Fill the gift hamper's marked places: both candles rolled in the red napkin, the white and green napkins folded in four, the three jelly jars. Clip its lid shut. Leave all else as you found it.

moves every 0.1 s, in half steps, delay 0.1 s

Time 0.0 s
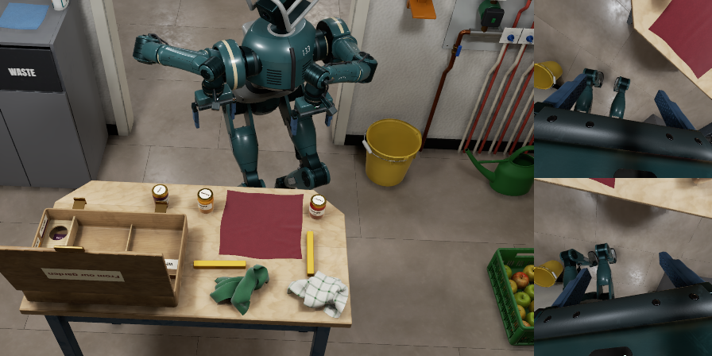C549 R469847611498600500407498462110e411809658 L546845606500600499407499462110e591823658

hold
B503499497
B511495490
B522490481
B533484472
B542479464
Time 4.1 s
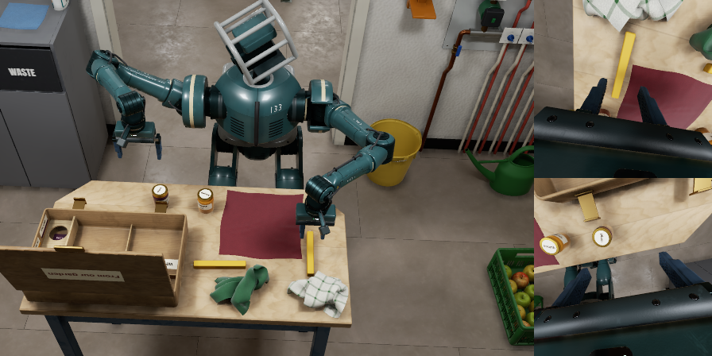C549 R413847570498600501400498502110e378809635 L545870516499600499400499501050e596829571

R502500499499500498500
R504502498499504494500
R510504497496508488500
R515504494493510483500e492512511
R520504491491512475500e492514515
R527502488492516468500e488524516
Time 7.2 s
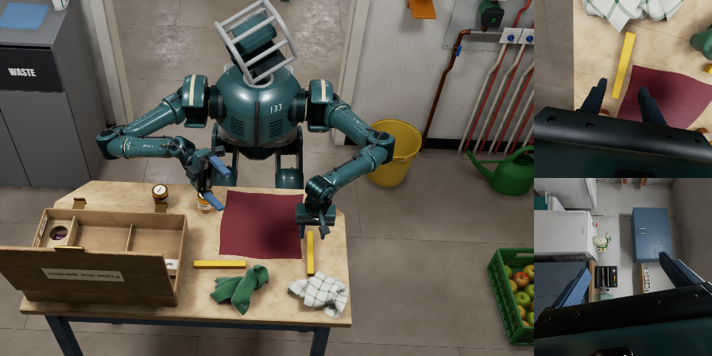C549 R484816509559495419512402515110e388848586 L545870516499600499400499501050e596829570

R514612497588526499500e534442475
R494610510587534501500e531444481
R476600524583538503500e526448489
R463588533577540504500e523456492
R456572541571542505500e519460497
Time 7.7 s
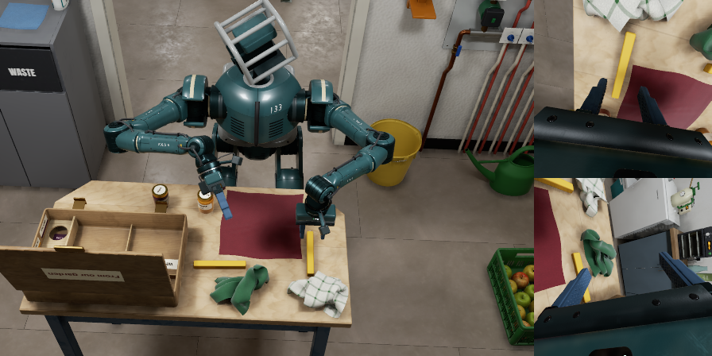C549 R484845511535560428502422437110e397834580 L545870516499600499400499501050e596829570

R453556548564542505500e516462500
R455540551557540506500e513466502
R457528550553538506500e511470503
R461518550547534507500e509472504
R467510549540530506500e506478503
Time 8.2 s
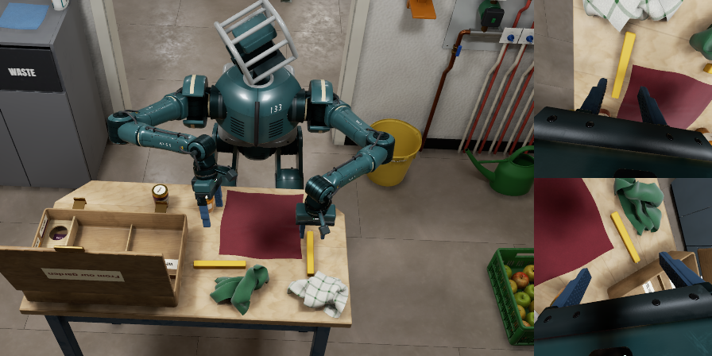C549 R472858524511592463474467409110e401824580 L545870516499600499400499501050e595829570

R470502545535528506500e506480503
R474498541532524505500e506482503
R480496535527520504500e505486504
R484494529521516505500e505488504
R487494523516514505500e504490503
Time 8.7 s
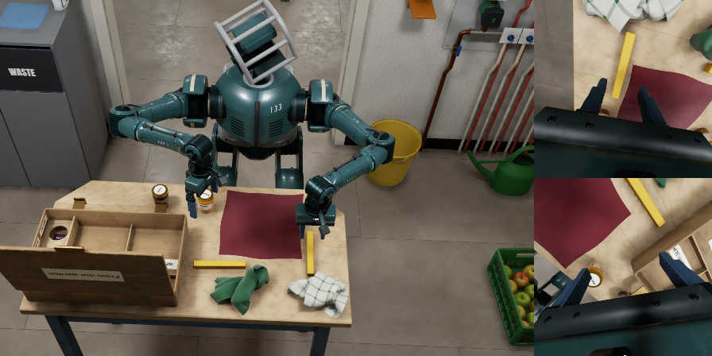C549 R465858535501600491454492412110e402819582 L545870516499600499400499501050e596829570

R491496516513510502500e503494501
R494498510508506502500
hold
R501498502
hold
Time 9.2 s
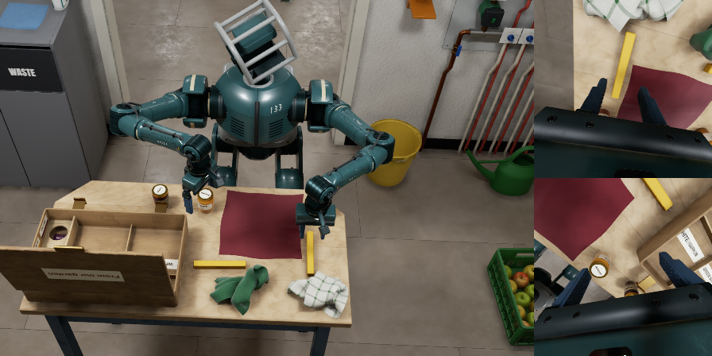C549 R463857539498600499448498415110e403817582 L545870516499600499400499501050e596829570

hold
R502504495500498500485 L500502500500500500503
R513522473500486500500 L500506500
R523542449500476500475 L500512500500500500494
R527552436500472500500 L502516499
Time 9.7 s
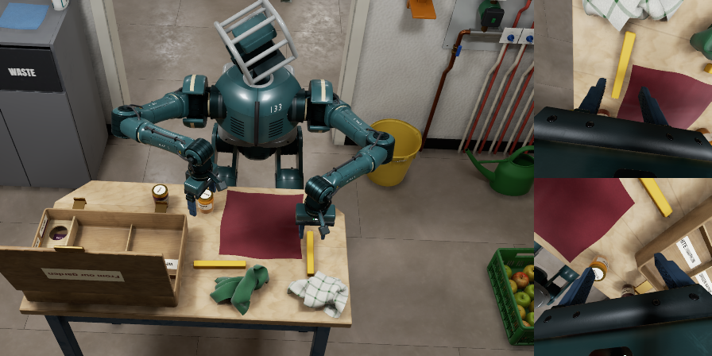C549 R465860535498600499454498411091e404818580 L545870516499600499400499502053e596829570

R526552434499470498478 L502514499500500500491
R529550435499470498500e547524466 L500512500
R531548434500470500478e555522466 L498514501
R531546434498470501500e558522469 L498514501502500499500
R529546435497470499478 L500512500502500499496
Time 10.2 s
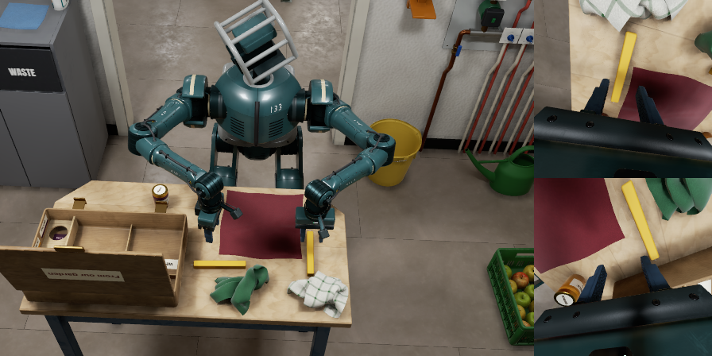C549 R473875516499600499483499401049e420827569 L545875516499600499400499501044e596831570

R530544437499470498500 L501512502
R530540441500472500500 L501512502
R521526464498484501500 L500508500
hold
hold
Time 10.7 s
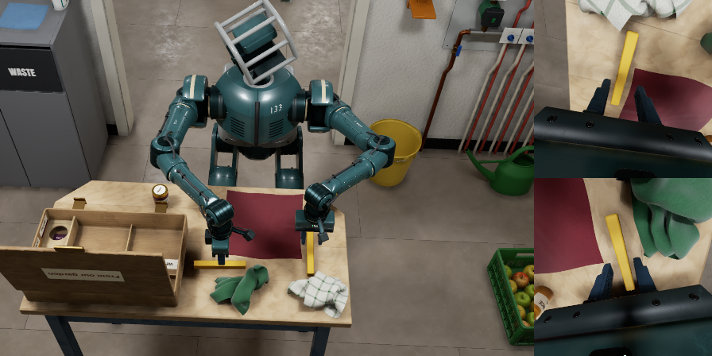C549 R479883504499600499502499400034e434833564 L545877516499600500400499502040e596832570

R499498498
L500500500
hold
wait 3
L501500502
hold
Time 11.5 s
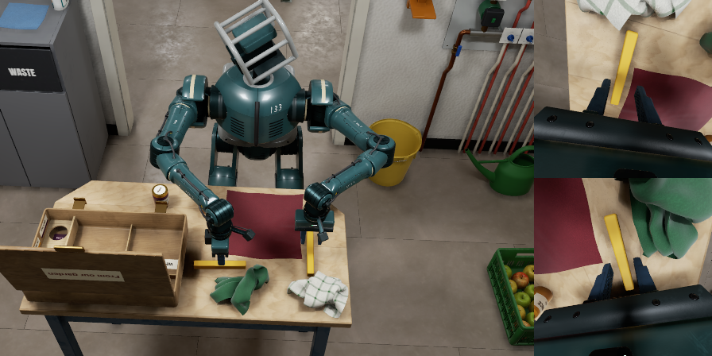C549 R479883504499600498501498400034e433833564 L545877516499600500400499502040e597832570

hold
hold
R500516500 L502522499
R500534500500498500500 L502544499
R500542500 L504554498
R497540499 L504552498498500501500e507514501
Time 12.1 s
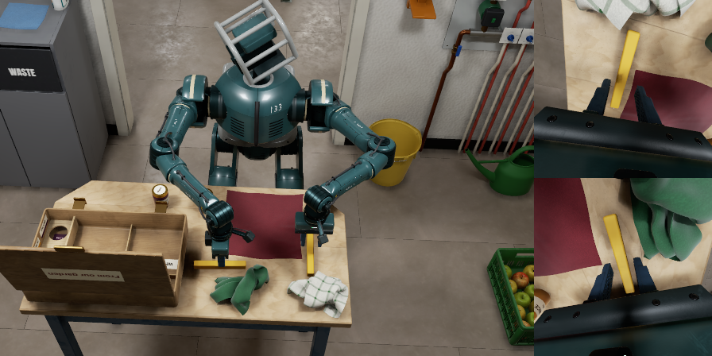C549 R479886504499600498502498400034e433834564 L546882516499600500400499502040e597835570

R497538499 L504554498e508516502
R496536502 L502550499
R498522501 L502532499
L500510500
hold
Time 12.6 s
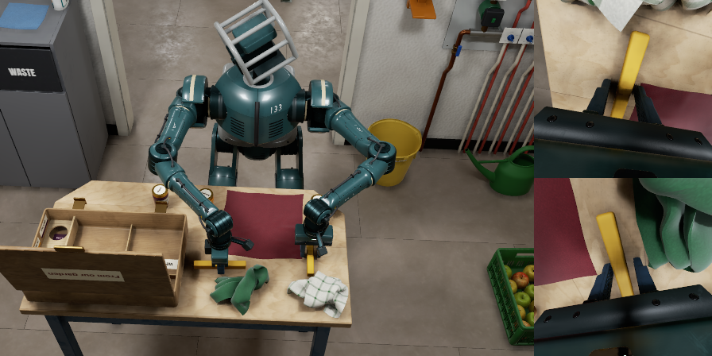C549 R478896504499600498502498400034e431839563 L546895516499600499400499502040e599840570

hold
R500502500499500498495 L500500500500500500495
hold
R500500500500500500495
R500498500500500500495 L500500500500500500495
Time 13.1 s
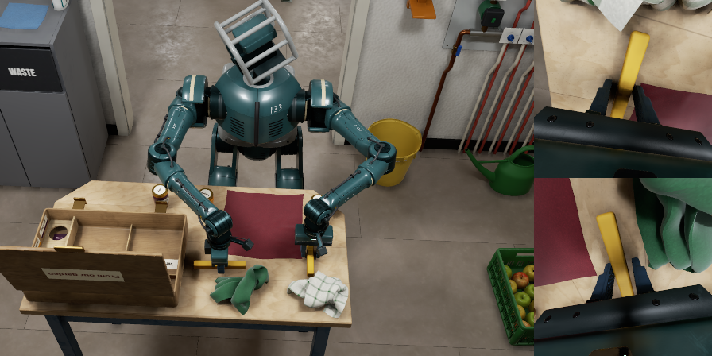C549 R478896504500600498502498400029e431839563 L546895516499600499400499502035e599840570

R500500500500500500495
R500500500500500500495 L500500500500500500495
R500500500500500500495
L500500500500500500495
R500500500500500500495
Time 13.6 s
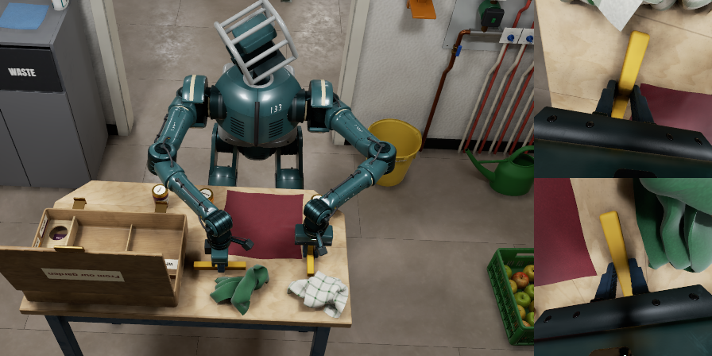C549 R479896504500600498502498400020e431839563 L546895516499600499400499502021e599840570

L500500500500500500495
hold
hold
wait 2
R503472505501502502500
R512448514e505466504
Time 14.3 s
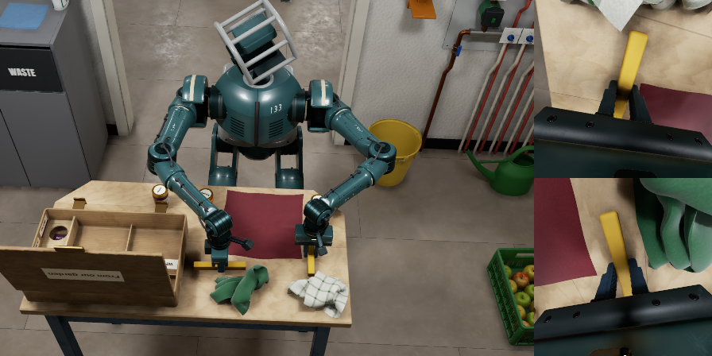C549 R479894505499600498502498400020e431838563 L546895516499600499400499502020e599840570

R530460536
R548488556500502500500
R558500562
R561500560502502499500
R561500560502502499500e515490499
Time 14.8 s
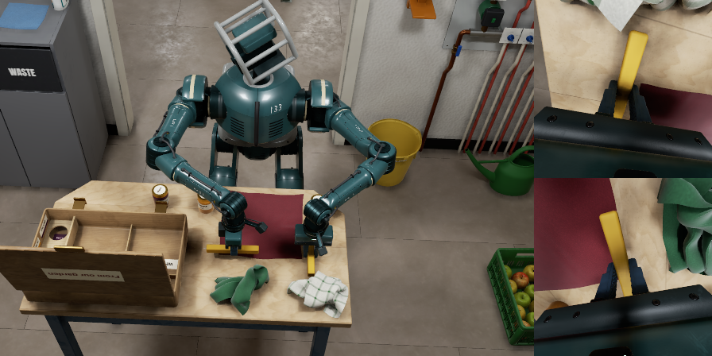C549 R491889518499600498500498400020e431834564 L546895516499600499400499502020e599840570

R559498564500504500500e518484500
R560498566
R559502559
R541510539
R517518520
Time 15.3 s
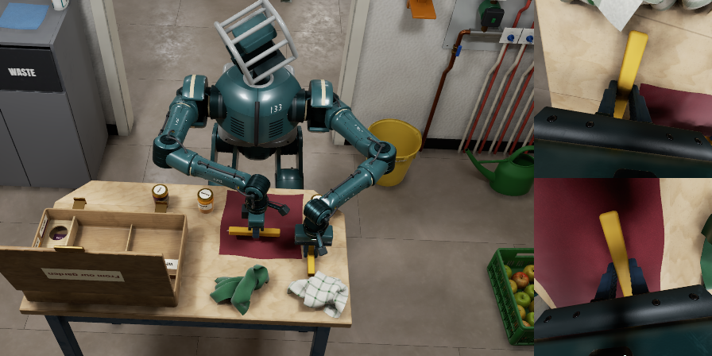C549 R506889534499600497498497400020e437831564 L546895516499600499400499502020e599840570

R506524511
R505524509
R505514504
hold
hold
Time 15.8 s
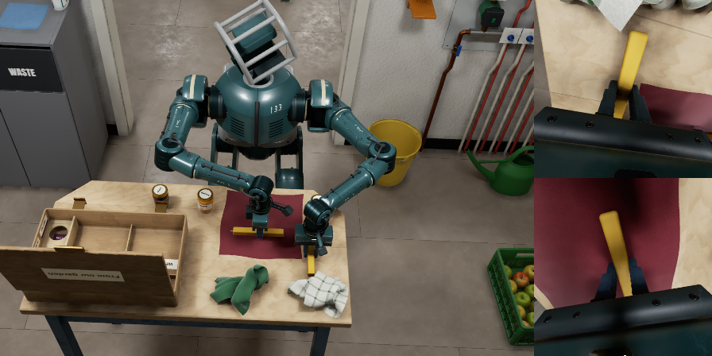C549 R507894535499600498498498400020e437834563 L546895516499600499400499502020e599840570

R500500500
R502502499500502500500
R505506497
R505508497
R505508497
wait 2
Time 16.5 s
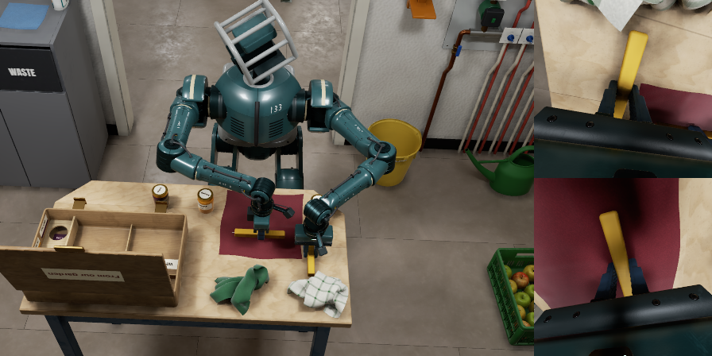C549 R509895535499600498497498400020e438835563 L546895516499600499400499502020e599840570

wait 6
R501500502
R500500500501500502515
R500500500501500502512
R502494499
R502470499
R504448498
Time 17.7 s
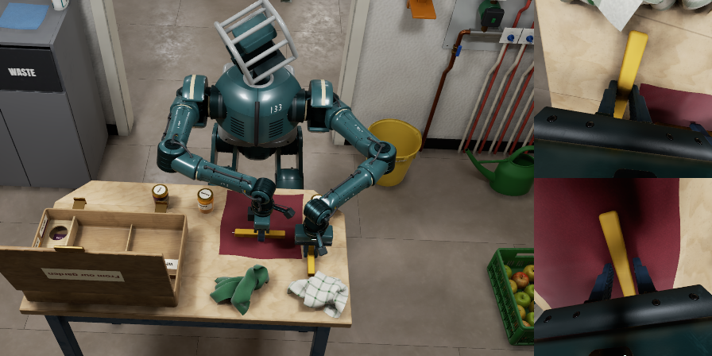C549 R509895535498600498497498400032e439834563 L546895516499600499400499502020e599840570

R502462499
R500486500
R500500500
hold
hold
hold
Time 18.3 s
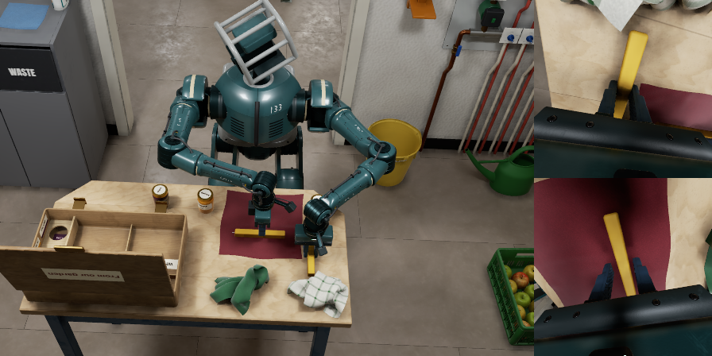C549 R509888535498600498497498400032e439831563 L546895516499600499400499502020e599840570

R480490497500512500500 L500488500
R460482494499528498500 L498474501
R452476491499534498500 L496466502
R456476489500534500500 L497470504502502499500
R462482488500534500500e472482511 L493484504502512499500
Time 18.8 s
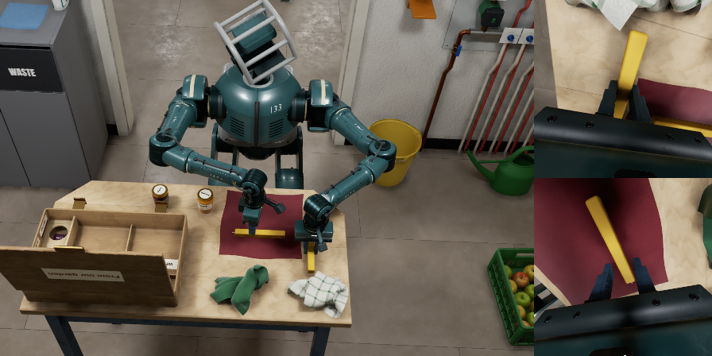C549 R501884533499600498478498402032e433830565 L546889516499600499400499502020e599838570

R467488488500534500500 L485494506500522500500
R468492487500534500500 L481498508500526500500
R471496488500534500500 L482498509500526500500
R471494488500534500500 L482498509500526500500
R471492488500534500500 L481496510500526500500
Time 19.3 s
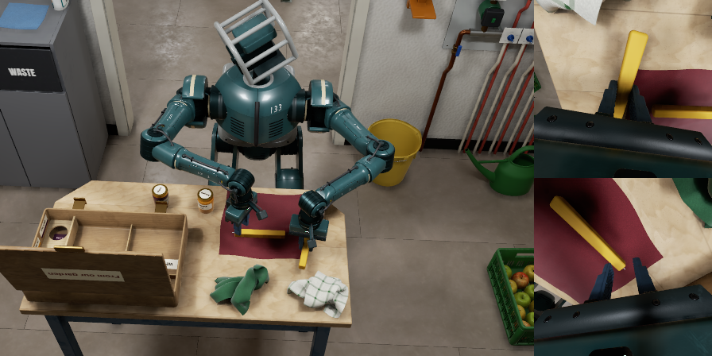C549 R492881529498600498448498415032e426827567 L542888518499600499403499522020e597837569

R471492488500534500500 L480498509500528500500
R471494488500534500500 L480498509500528500500
R468494487500534500500 L482498509500526500500e491494496
R467496488500534500500 L483496511500526500500e495492498
R468494487501534502500 L482496509500526500500e495496498
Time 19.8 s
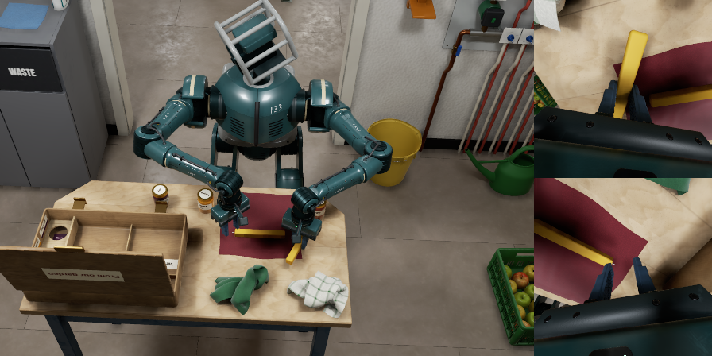C549 R484879526498600499423498436032e421826568 L537887521499600500411499546020e595837568

R470494486501532502500 L482496509500526500500e491498496
R478496489500526500500 L480498513500528500500e491498496
R486498494500520500500 L474500519500530500500
R492498498500518500500 L473502521500530500500
R492500498500518500500 L473502521500530500500
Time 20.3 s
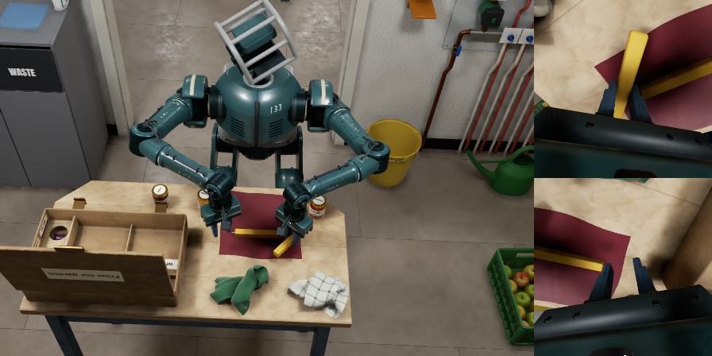C549 R478878523498600500410498457032e418826570 L530887525499600500427500568020e593836567

R492500498500516500500e497492504 L474500523501530502500
R491500496500516500500 L472498524501530502500
R494500497500518500500 L472500524500530500500
R492502498500518500500 L471502522502530499500
R492502498500516500500 L473502521500530500500
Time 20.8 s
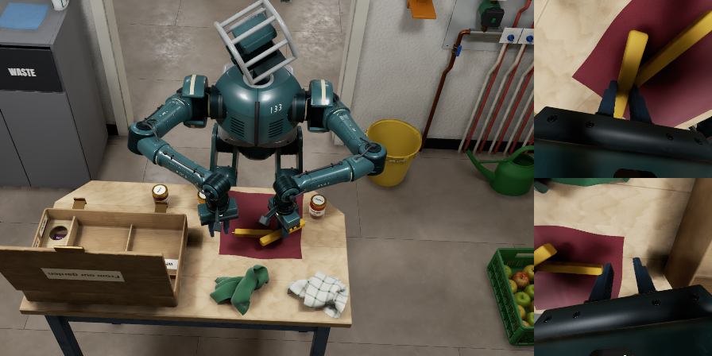C549 R475878522498600500403498475032e417825571 L522887532499600501452499588020e589837566

R493500499500516500500 L473500521500530500500
R493500499500518500500 L473498521500530500500
R493500499500518500500 L471500522500530500500e481492494
R492500498500516500500 L470502520500530500500
R492500498500516500500 L472500519500530500500
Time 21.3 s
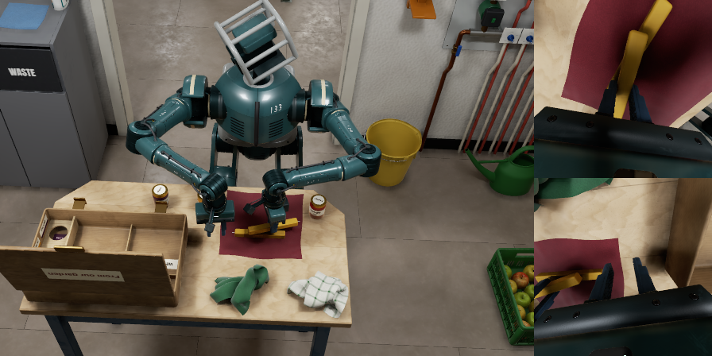C549 R473878521498600501400498490032e416825571 L514887537499600501479499598020e585836564

R492500498500518500500 L471500522500530500500
R492498498500516500500 L473502521500528500500
R495498498 L482510517500520500500
R497500499500504500500 L490520510500510500500
L494524506500504500500
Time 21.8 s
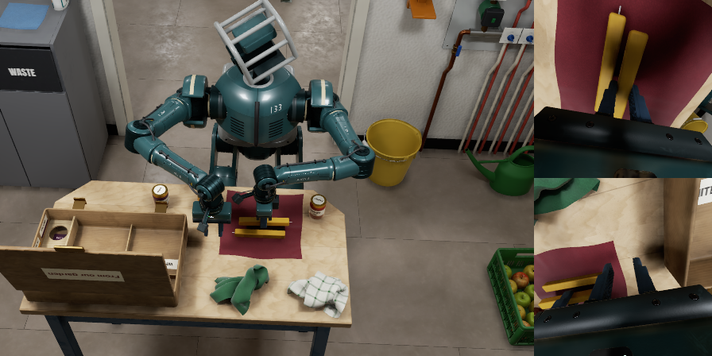C549 R471878521498600501400498501032e415824572 L509889542499600501500499600020e581837563

L493522508501504502500
L497514506
L499504503500500500500
hold
hold
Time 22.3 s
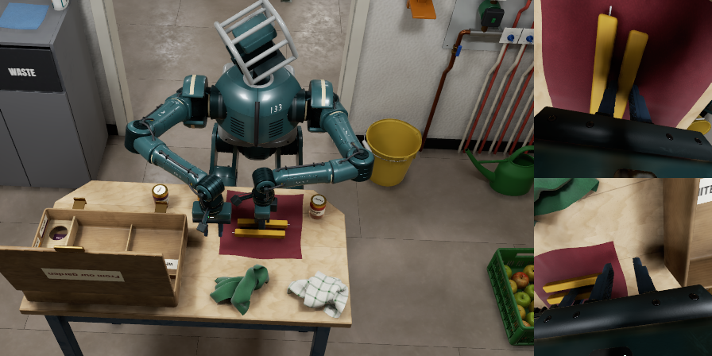C549 R471878521498600501400498502032e415825572 L508893543499600501502499600020e581839562

hold
hold
L499500498
hold
L499500498
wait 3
L500502500
L502506499
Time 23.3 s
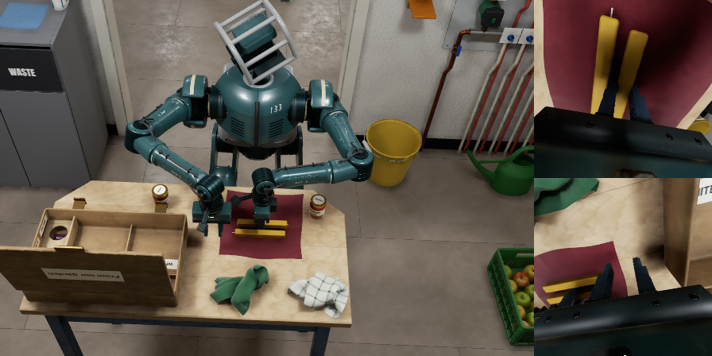C549 R471878521498600501400498502032e415825572 L508893543499600501501499600020e580839562

L503508501
L504508503
L502508504
hold
hold
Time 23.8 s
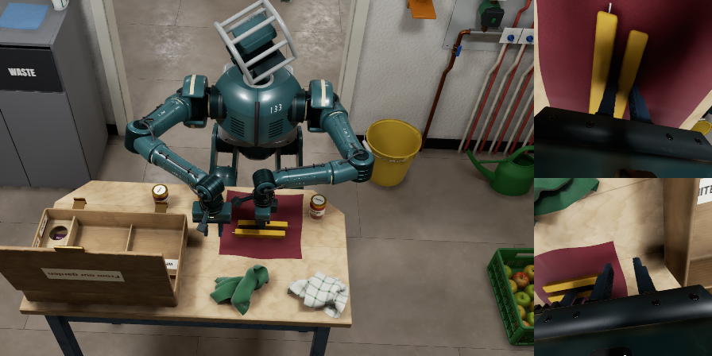C549 R471878521498600501400498502032e415825572 L508895543499600501502499600020e581840562

L500500500
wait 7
L500500500499500498515
L500502500499502498508
hold
L500500500500500500500
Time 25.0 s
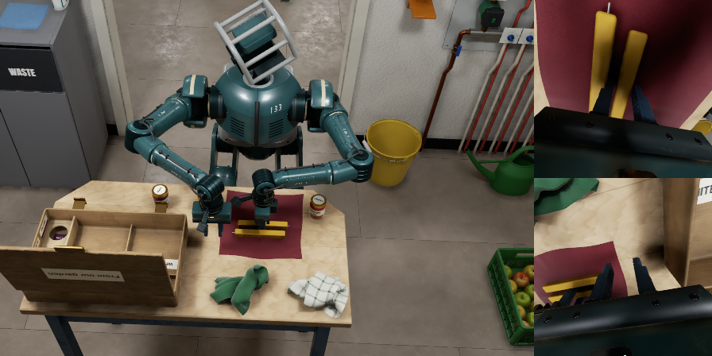C549 R471878521498600501400498502032e415825572 L508895543500600501502499600028e581840562

L497486499
L496464497
L497460495500500500511
L498478492
L498496492500500500517
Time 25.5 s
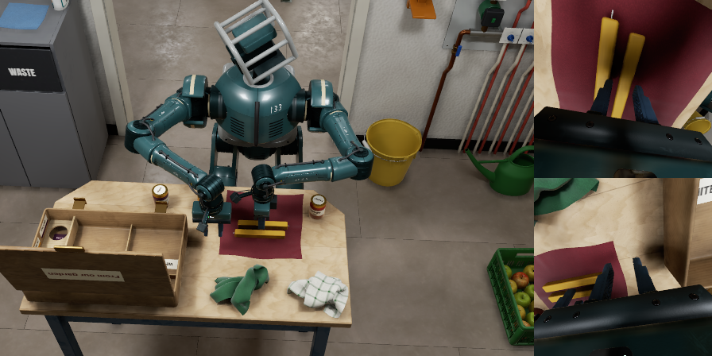C549 R471878521498600501400498502032e415825572 L507888542499600501502499600039e580838562

L499500489
L499500489500500500513
L499500489
L501500488500500500513
L502500490
